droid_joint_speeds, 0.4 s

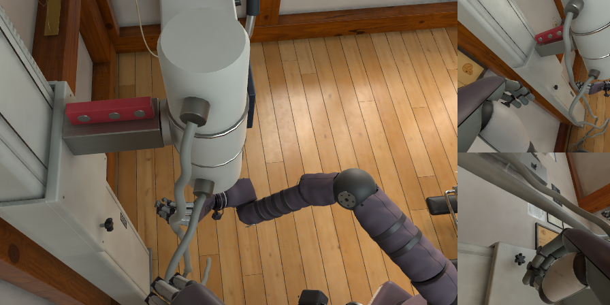R joints 1 63 4 88 -69 -81 -51, 781 47 983, 84 52 12, -50 70 51, 0, tips 14 56 131, 20 40 135, 3 50 138, -12 57 136, -27 58 121. L joints -40 7 5 48 -40 103 20, 440 215 1462, 0 0 -100, -100 0 0, 114, tips 15 24 137, 21 -109 141, 4 -109 140, -13 -110 136, -28 -111 118. Torso joints 472. Camera 377 258 2114, 28 -36 -89, -78 -63 1

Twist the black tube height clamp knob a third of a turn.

[-0.15, 0.11, -0.12, -0.34, -0.26, 0.02, -0.31, 0.81, -0.001, -0.010, 0.000, 0.000, 0.012, 0.000, -0.002, 0.012, 0.000, 0.000, 0.008, 0.001, 0.000, 0.012, 0.001, 0.00, 0.00, 0.00, 0.00, 0.00, 0.00, 0.00, 0.00, 0.000, 0.000, 0.000, 0.000, 0.000, 0.000, 0.000, 0.000, 0.000, 0.000, 0.000, 0.000, 0.000, 0.000, 0.000, 0.000]
